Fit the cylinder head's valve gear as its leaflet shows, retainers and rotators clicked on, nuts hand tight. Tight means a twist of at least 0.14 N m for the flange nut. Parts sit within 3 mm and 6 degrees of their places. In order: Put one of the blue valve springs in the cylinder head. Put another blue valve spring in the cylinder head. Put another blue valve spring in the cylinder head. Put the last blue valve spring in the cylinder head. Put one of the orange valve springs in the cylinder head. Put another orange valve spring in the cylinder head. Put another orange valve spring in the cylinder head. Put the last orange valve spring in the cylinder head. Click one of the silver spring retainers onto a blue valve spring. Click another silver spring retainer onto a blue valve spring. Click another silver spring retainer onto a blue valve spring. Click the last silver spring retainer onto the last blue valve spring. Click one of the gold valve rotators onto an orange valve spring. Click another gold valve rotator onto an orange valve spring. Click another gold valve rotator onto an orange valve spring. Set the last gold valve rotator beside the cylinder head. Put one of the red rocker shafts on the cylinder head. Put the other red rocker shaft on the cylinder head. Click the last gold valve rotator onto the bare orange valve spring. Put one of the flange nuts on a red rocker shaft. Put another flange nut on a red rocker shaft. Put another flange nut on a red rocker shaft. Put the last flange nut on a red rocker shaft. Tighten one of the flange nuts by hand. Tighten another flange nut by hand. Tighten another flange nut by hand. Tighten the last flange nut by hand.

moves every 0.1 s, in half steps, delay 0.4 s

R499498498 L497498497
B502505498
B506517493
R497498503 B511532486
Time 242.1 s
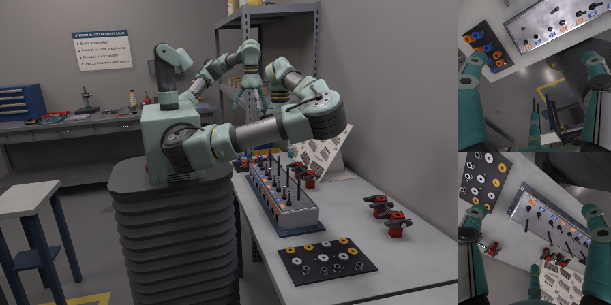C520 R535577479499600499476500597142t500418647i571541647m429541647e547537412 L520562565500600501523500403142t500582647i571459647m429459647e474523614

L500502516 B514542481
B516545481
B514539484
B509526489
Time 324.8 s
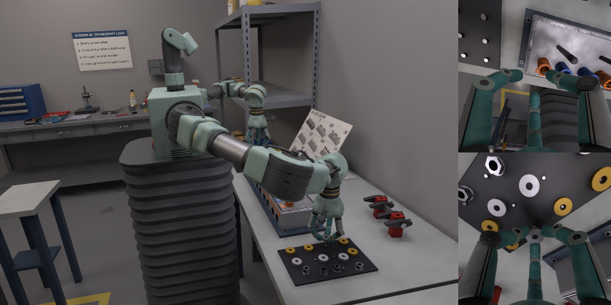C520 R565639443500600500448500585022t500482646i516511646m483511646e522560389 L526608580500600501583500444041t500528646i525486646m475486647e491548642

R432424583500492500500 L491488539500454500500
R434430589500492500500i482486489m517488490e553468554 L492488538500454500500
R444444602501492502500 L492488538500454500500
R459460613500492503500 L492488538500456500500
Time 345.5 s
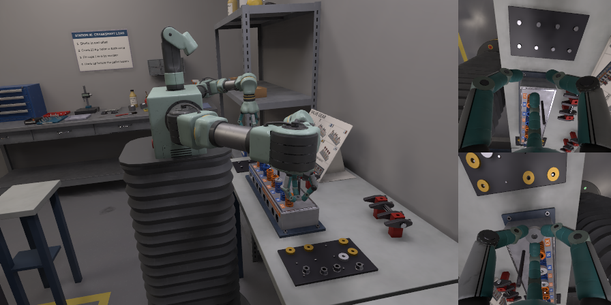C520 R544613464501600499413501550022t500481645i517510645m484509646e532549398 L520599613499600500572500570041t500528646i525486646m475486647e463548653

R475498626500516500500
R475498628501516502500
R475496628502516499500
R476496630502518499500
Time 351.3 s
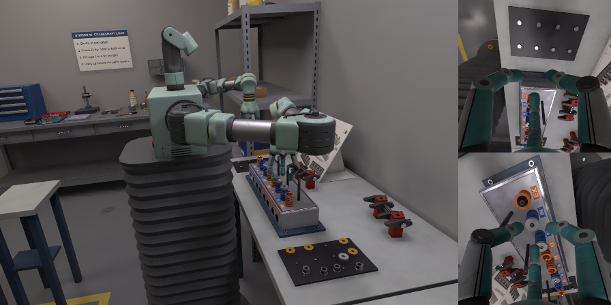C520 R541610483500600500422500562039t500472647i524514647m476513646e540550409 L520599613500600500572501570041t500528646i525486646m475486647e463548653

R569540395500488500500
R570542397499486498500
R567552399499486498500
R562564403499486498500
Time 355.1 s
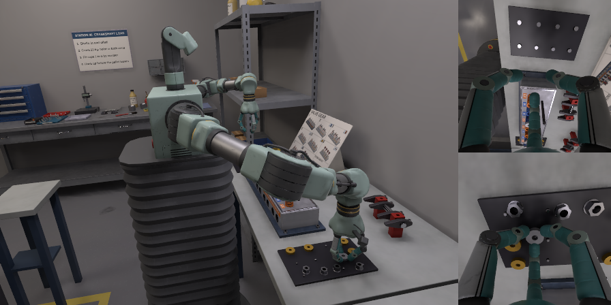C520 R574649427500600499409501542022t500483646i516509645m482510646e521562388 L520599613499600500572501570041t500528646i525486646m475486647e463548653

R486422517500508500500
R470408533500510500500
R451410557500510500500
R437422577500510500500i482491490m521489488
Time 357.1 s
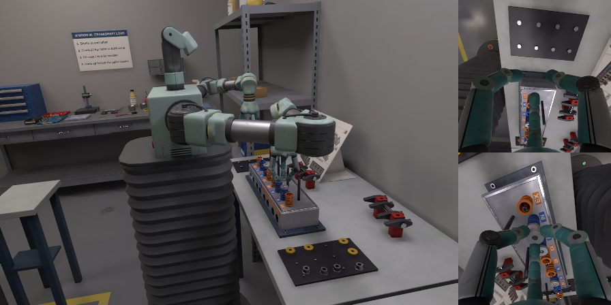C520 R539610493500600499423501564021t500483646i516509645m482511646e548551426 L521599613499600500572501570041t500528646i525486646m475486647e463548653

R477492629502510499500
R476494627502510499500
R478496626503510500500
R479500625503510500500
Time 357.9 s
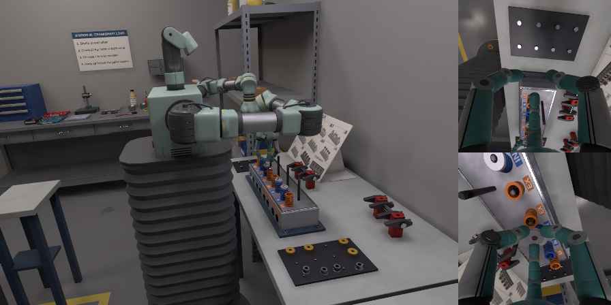C520 R531609540500600499431501573021t500483646i515510645m482510646e551554476 L520599613499600500572501570041t500528646i525486646m475486647e463548653

R499526517
hold
hold
Rt499514494i482492491m521487488
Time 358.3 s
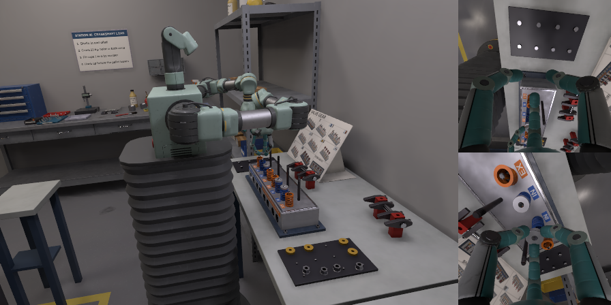C520 R529612559500600499435501576021t500483646i515510645m482510646e546555491 L520599613499600500572501570041t500528646i525486646m475486647e463548653

hold
hold
hold
hold
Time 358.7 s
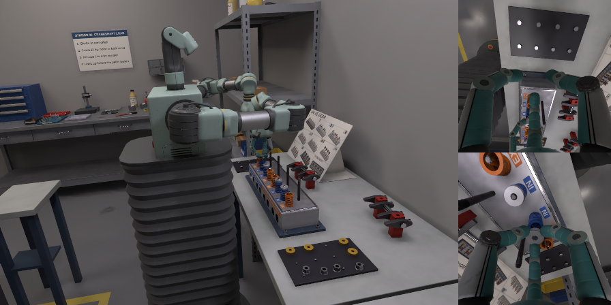C520 R530615561500600499436501577021t500483646i515509646m482510646e546557492 L520599613499600500572501570041t500528646i525486646m475486647e463548653

R498498494
hold
hold
hold
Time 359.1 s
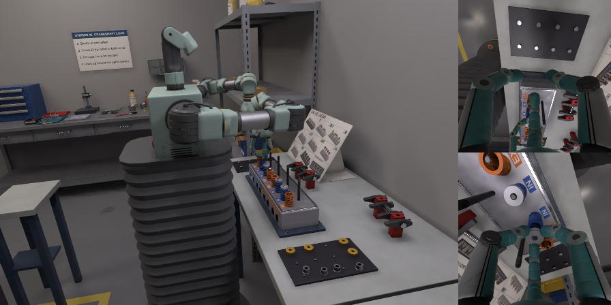C520 R529615561500600499436501577021t500483646i515510646m482510646e546557492 L520599613499600500572501570041t500528646i525486646m475486647e463548653

hold
R497498497t499514493m522488488
R496502495
R495504494
R496506495
R497506497
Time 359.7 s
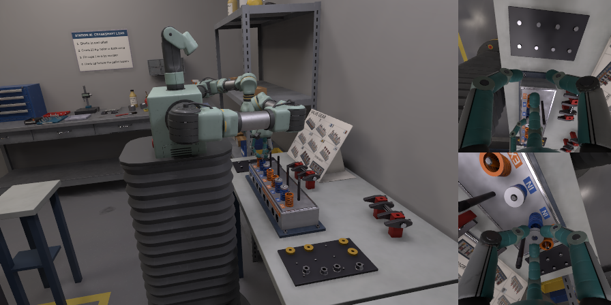C520 R529615560500600499436500577021t500483646i515510646m482510646e546557492 L520599613499600500572501570041t500528646i525486646m475486647e463548653

R499508498
R496510498
R496510498
R497512497
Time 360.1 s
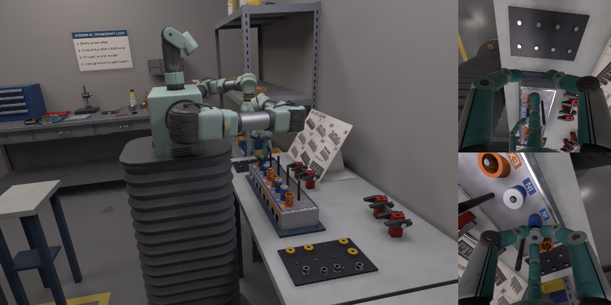C520 R529616560500600499436500577021t500483646i515510646m482510646e546558491 L520599613499600500572501570041t500528646i525486646m475486647e463548653

R500510497
R500510497t499514493i483492491m522488487
R497510497t499514493
R497512497t499514493
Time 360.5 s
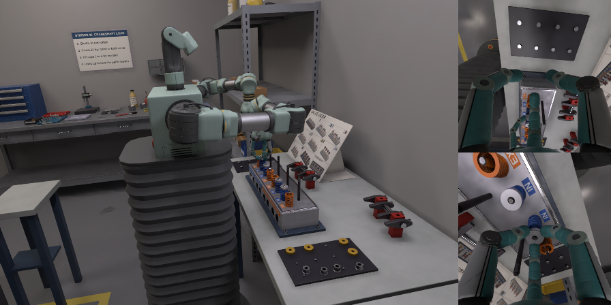C520 R529618560500600499436500577021t500483646i515510646m482510646e546559491 L520599613499600500572501570041t500528646i525486646m475486647e463548653

R497512497t499514493
R497512497t499514493
R497496497t499513493
Rt499513493
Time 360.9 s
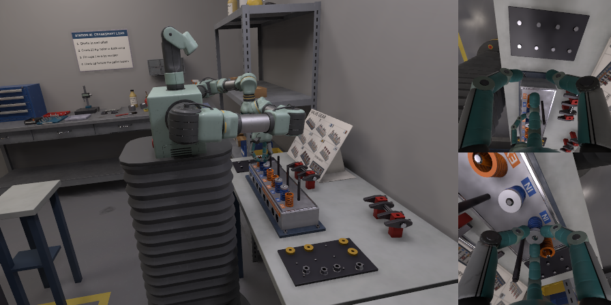C520 R529620560500600500436500577021t500483646i515510646m482511646e546561491 L520599613499600500572501570041t500528646i525486646m475486647e463548653

Rt499513494
Rt499514494
R499498496t499514494
Rt499514493
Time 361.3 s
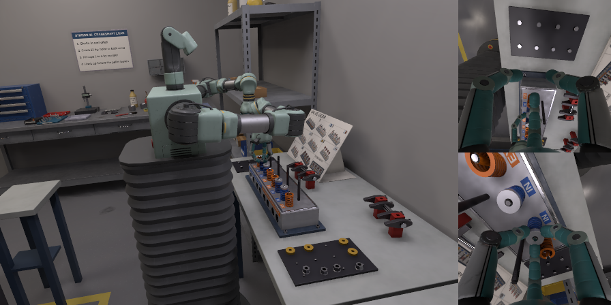C520 R529620560500600500436500577021t500483646i515510646m482511646e546561492 L520599613500600500572500570041t500528646i525486646m475486647e463548653

Rt499510496i488495495m516491492
Rt500503499i496498499m505497498
R499492496t500499500i501500500m499500500
R499472496t500498500i502501500m498501500
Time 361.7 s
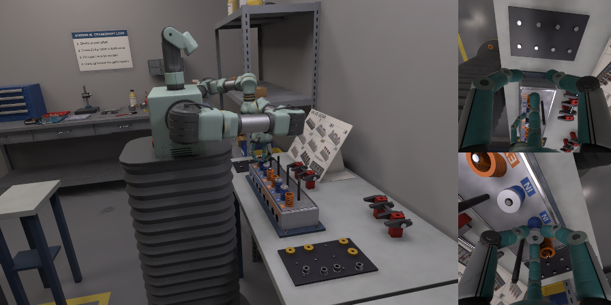C520 R529620560500600500436500577021t500483646i515510646m482511646e546561491 L520599613499600500572501570041t500528646i525486646m475486647e463548653

R501454486t500500499i499499499m501499499
R504442455t500499499i500500499m501500499
R504448418t500492500i506503500m495503500
R509466386t500491501i507504501m496502501
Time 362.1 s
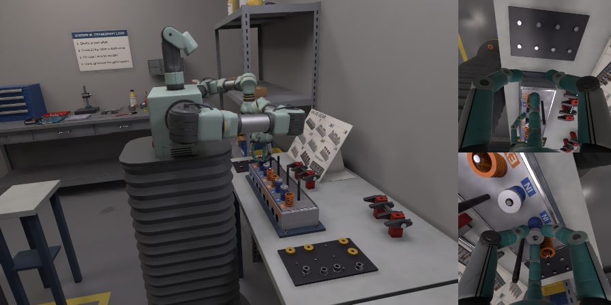C520 R529619560500600499436500577026t500482646i517511646m480512646e546560491 L520599613499600500572501570041t500528646i525486646m475486647e463548653

R514484371t500493501i506503501m496502501
R517494365
R519494367498500501500
R519496367
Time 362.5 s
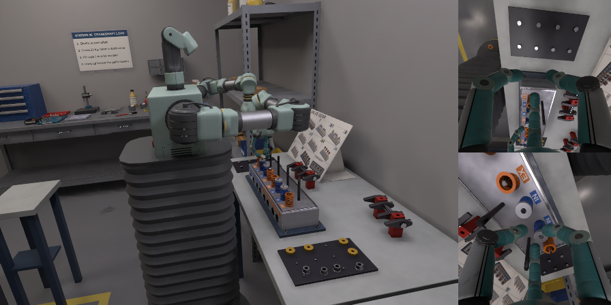C520 R530610549500600500436500577034t500475646i521513646m478513646e550554480 L520599613500600500572501570041t500528646i525486646m475486647e463548653

R519496367i501500500
R517498365
R517496365
R517496365
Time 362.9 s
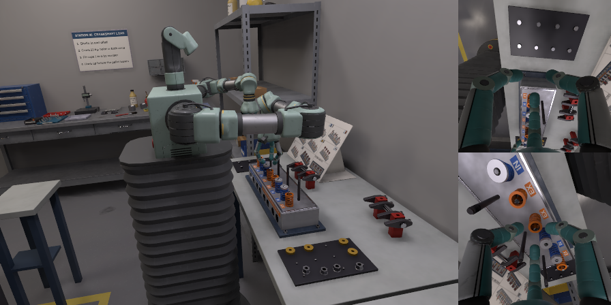C520 R534610525500600500436500577039t500473647i523514647m476514646e553554457 L520599613499600500572501570041t500528646i525486646m475486647e463548653

R520496365
R521498367
R523500369
R521508370
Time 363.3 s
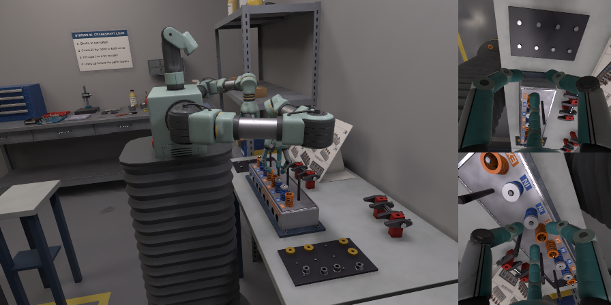C520 R538610501500600500436500577039t500473647i524514647m476514646e549553431 L520599613499600500572501570041t500528646i525486646m475486647e463548653

R521520373
R521538378
R521552385
R522568393
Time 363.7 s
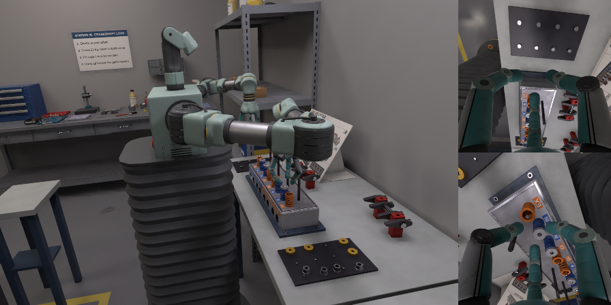C520 R542610477500600500436500577039t500473647i524514647m476514646e538551407 L520599613500600500572501570041t500528646i525486646m475486647e463548653

R520580400
R518592409
R514594420
R511580441
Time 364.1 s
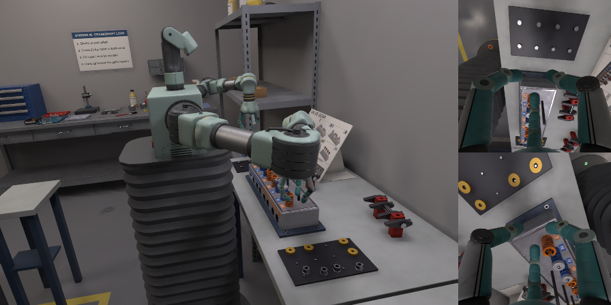C520 R547619456499600500436500577039t500473647i524514647m476514646e524554390 L520599613500600500572501570041t500528646i525486646m475486647e463548653

R508558460
R505530481
hold
hold
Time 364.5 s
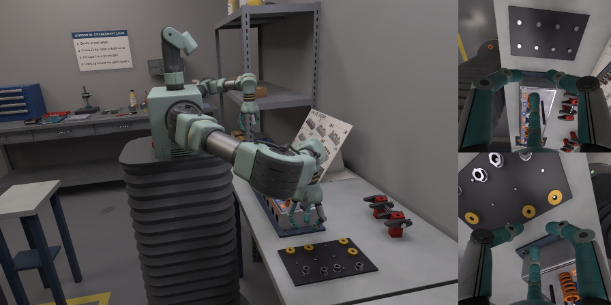C520 R550635442499600499436500577039t500473647i524514647m476514646e515560383 L520599613499600500572501570041t500528646i525486646m475486647e463548653

hold
hold
hold
hold
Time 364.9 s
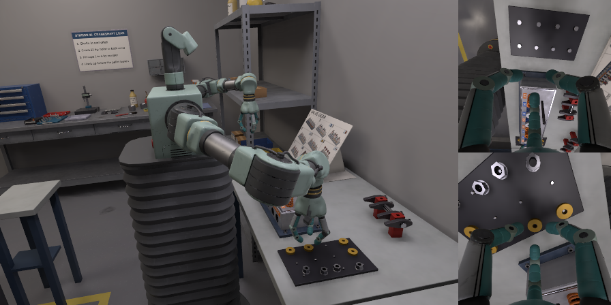C520 R551640439500600499436500577039t500473647i524514647m476514646e514561382 L520599613499600500572501570041t500528646i525486646m475486647e463548653

R498498501
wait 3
R498514501i499500500
R498530501
R498546501
R498548501t500504500i497498500m503498500
R497536500t500511500i490494500m510494500
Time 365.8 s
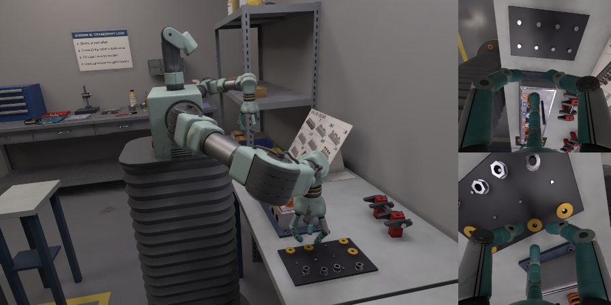C520 R551640439500600499436501577039t500473647i524514647m476514646e514561382 L520599613499600500572501570041t500528646i525486646m475486647e463548653

R499518498t500504499i495497498m505497498
Rt500502500i498499500m502499500
Rt500503499i497498499m503498499
Rt500509497i489493496m511493496
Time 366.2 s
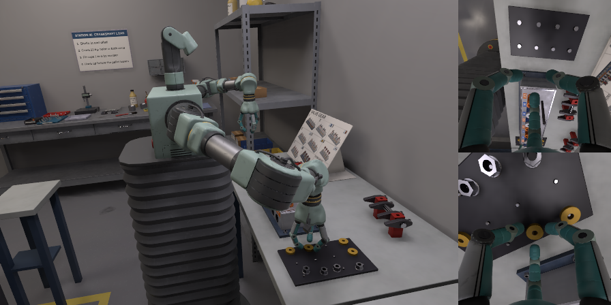C520 R551648440499600499436500577031t500477647i520512647m479512647e515565384 L520599613499600500572501570041t500528646i525486646m475486647e463548653

Rt500515494i482489491m518489491
Rt500516492i480489488m520488488
Rt500515493i481490489m520489489
Ri481490489
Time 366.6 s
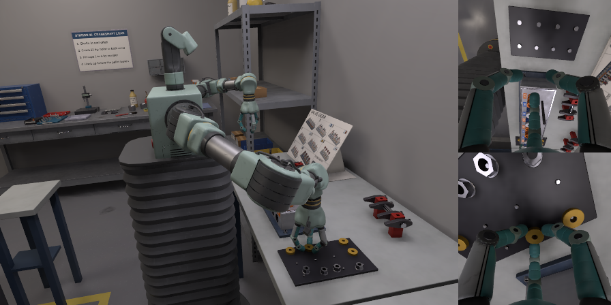C520 R551649440500600499436500577024t500481646i517510646m482510646e515566384 L520599613500600500572500570041t500528646i525486646m475486647e463548653

hold
R497496500
R497494500
R497490500e507488502
R498478501e506484500
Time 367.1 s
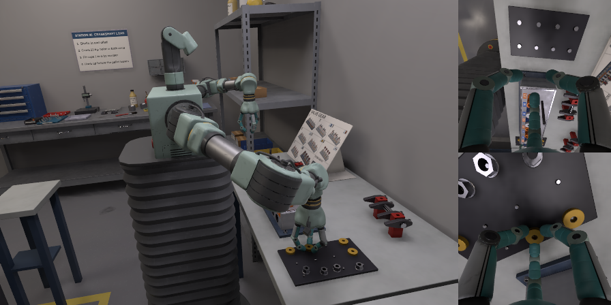C520 R551649440500600499436500577022t500482646i516509646m483510646e515566384 L520599613499600500572501570041t500528646i525486646m475486647e463548653

R498460501
R497434505
R496410517i481491489
R491398539
R482402565
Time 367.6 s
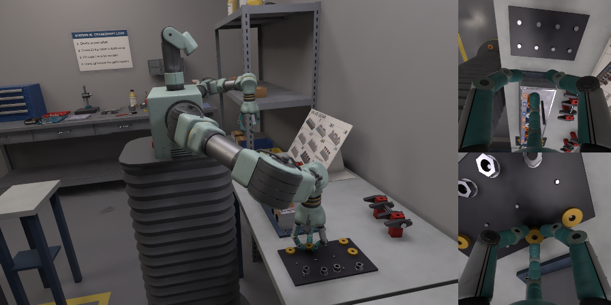C520 R551646440500600499436501577022t500482646i516509646m483510646e515563384 L520599613499600500572501570041t500528646i525486646m475486647e463548653

R474410584
R471414593
R470420595
R473430601
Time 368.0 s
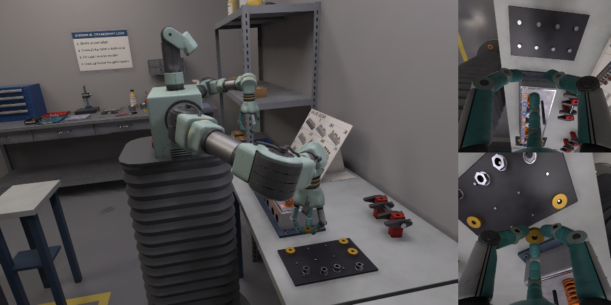C520 R550630446500600499436501577022t500482646i516509646m483510646e517558384 L520599613500600500572500570041t500528646i525486646m475486647e463548653

R475446610i481492489m520488488e582480591
R477462619
R476478624
R476490624
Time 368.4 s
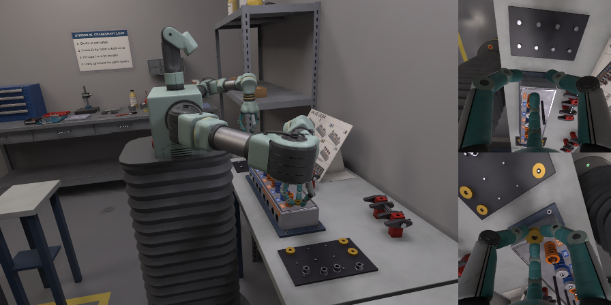C520 R545616463500600499436501577022t500482646i516509646m483510646e528554394 L520599613499600500572501570041t500528646i525486646m475486647e463548653

R478498623
R479500622
R478498623
R476496624
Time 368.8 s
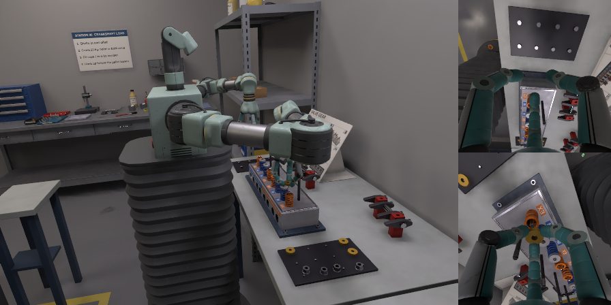C520 R541611485500600499436501577021t500482646i515509645m483510646e543552415 L520599613499600500572501570041t500528646i525486646m475486647e463548653

R475496623
R475498623
R474498621
R477498621i482492490
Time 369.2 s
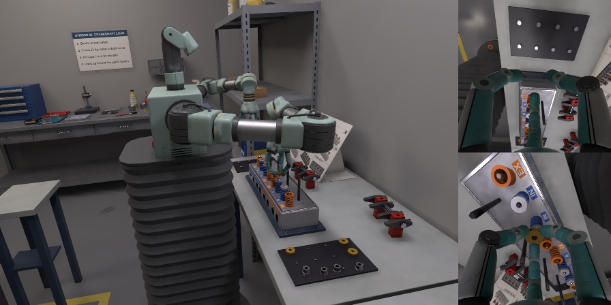C520 R537611507500600499436501577021t500482646i515509645m483510646e551554439 L520599613499600500572501570041t500528646i525486646m475486647e463548653

R478496620
R478498620
R477498621
R477500621
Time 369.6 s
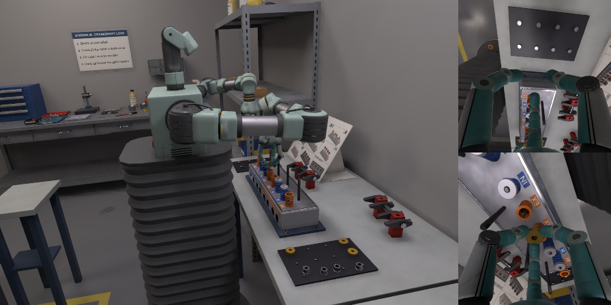C520 R533611530500600499436501577021t500482646i515509645m483510646e553555463 L520599613499600500572501570041t500528646i525486646m475486647e463548653

R481500623
R484502623
R488512604
R493524569
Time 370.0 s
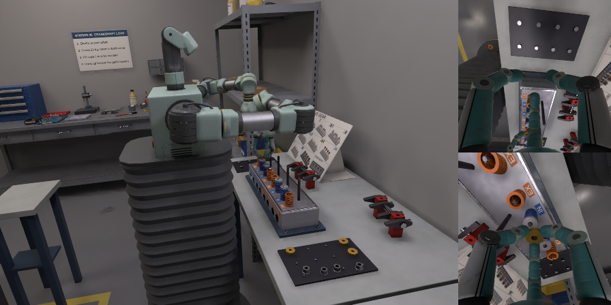C520 R529611552499600498436501577021t500482646i515509645m483510646e549555485 L520599613499600500572501570041t500528646i525486646m475486647e463548653

R497528531
hold
R500504497i482493491
hold
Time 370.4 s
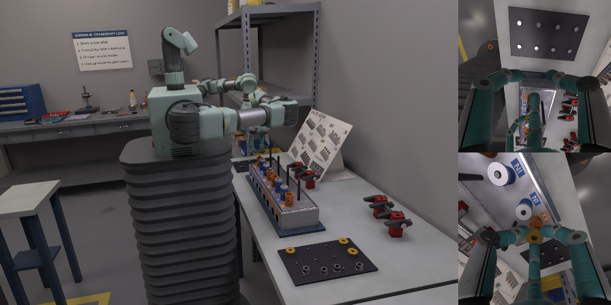C520 R527613572499600498436501577021t500482646i515509645m483510646e541555503 L520599613499600500572501570041t500528646i525486646m475486647e463548653

hold
hold
hold
hold
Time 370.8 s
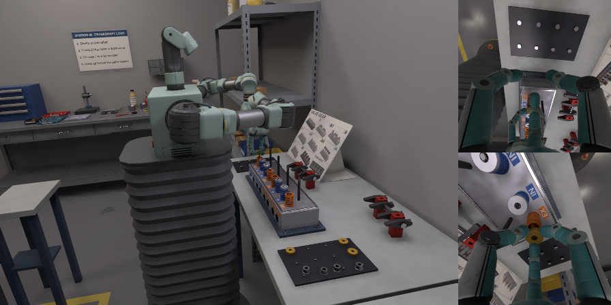C520 R527616573500600499436501577022t500482646i515509645m483510646e540557504 L521599613499600500572501570041t500528646i525486646m475486647e463548653

R496498495
hold
hold
hold
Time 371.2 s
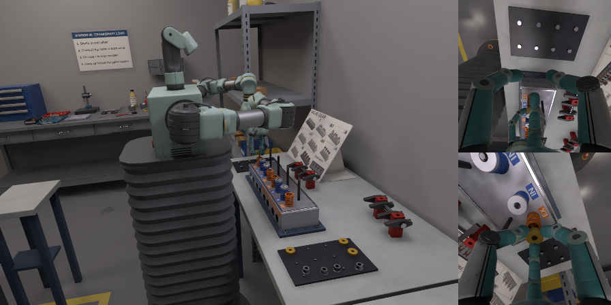C520 R527616573500600499436501577022t500482646i515509645m483510646e540557504 L520599613499600500572501570041t500528646i525486646m475486647e463548653

R499496496
hold
R501498492
hold
R500502494
R499502496
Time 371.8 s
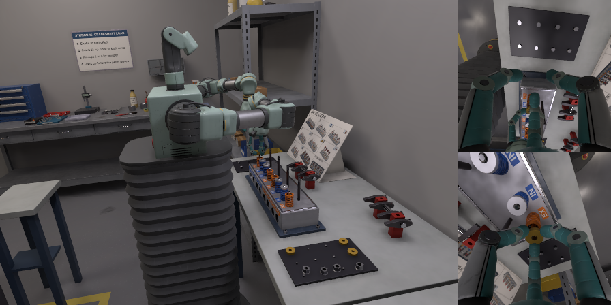C520 R527616573500600499436501577022t500482646i515509645m483510646e540557503 L520599613499600500572501570041t500528646i525486646m475486647e463548653

R499504498
R497506497
R499510498
R499510496
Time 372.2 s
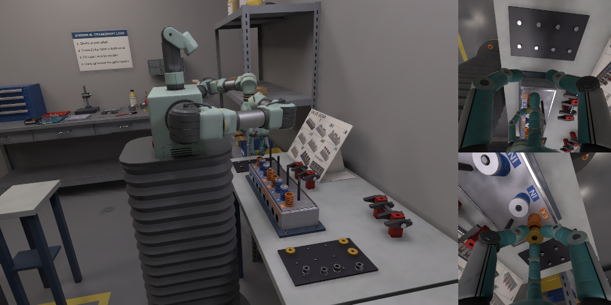C520 R527617572500600499436501577022t500482646i515509645m483510646e540557503 L520599613499600500572501570041t500528646i525486646m475486647e463548653

R500510497
R500510497
R500512497
R500512497
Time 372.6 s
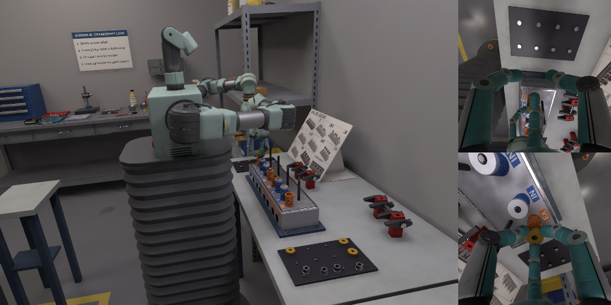C520 R527619572500600499436501577022t500482646i515509645m483510646e540559503 L520599613500600500572501570041t500528646i525486646m475486647e463548653

R500512497
R500512497
R499498498
R500496497
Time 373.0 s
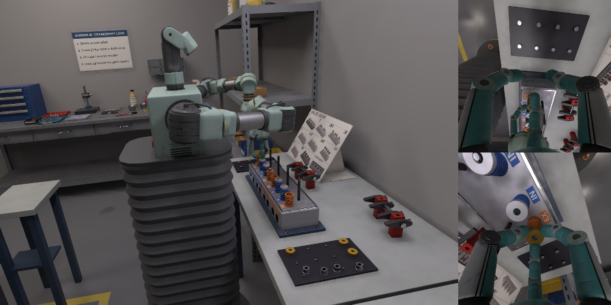C520 R527620572500600499436500577021t500482646i516509646m483510646e540560503 L520599613500600500572501570041t500528646i525486646m475486647e463548653

hold
hold
hold
hold
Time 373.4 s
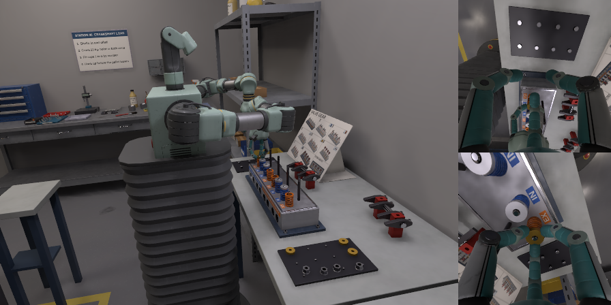C520 R527620572500600499436501577021t500482645i516510646m483510646e540560503 L520599613500600500572501570041t500528646i525486646m475486647e463548653

Rt499510495i485495493m516491491
R500494497t500503499i495498498m506497498
R502474496t500499500i501500500m499500500
R501452489
R499440459t500498500i501500500m499500500
R500446422t500493500i505503500m494503500
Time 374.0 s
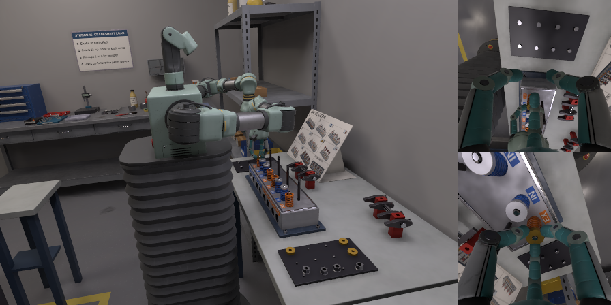C520 R527620572500600499436501577022t500482645i516510646m483511646e540560503 L520599613499600500572501570041t500528646i525486646m475486647e463548653

R506464386t500492500i506504500
R513482369t500494500i505503500
R518494362t500497501
R519496364
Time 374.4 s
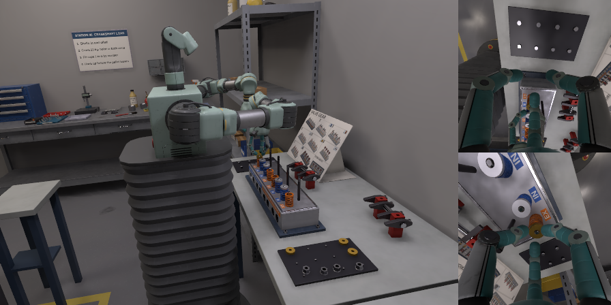C520 R528613569500600499436501577025t500480646i518510646m482511646e544554497 L520599613499600500572501570041t500528646i525486646m475486647e463548653

R519498367t500499501
R520498368i501500500
R520500368m499500501
R520500365
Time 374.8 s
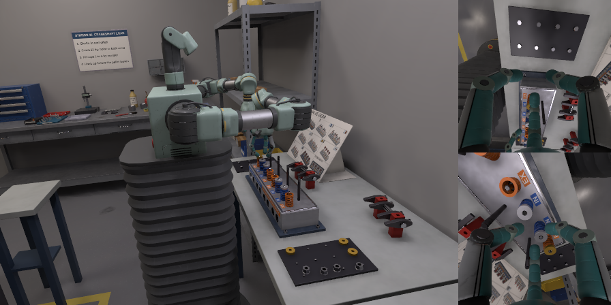C520 R530610546500600500436500577038t500473646i523514646m477514646e551553475 L520599613500600500572501570041t500528646i525486646m475486647e463548653

R517498365
R517496365
R517494365
R519496367
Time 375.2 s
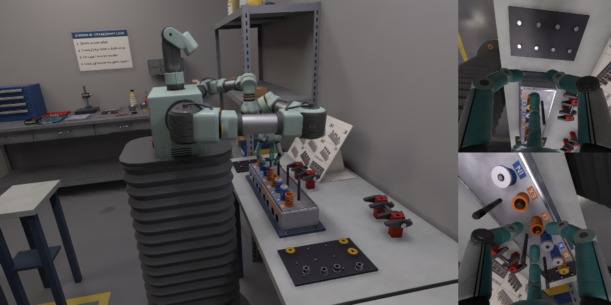C520 R535610523500600500436500577040t500472647i524514646m476514647e553553451 L520599613499600500572501570041t500528646i525486646m475486647e463548653

R519496367
R517500365
R512508365
R503518367
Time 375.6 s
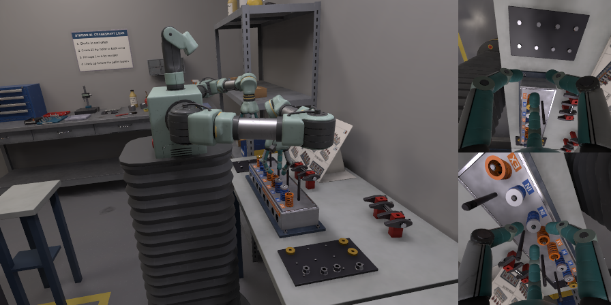C520 R538610499500600500436500577040t500472647i524514646m475514647e548552426 L520599613499600500572501570041t500528646i525486646m475486647e463548653

R491534371
R482550376
R479566385
R481578393
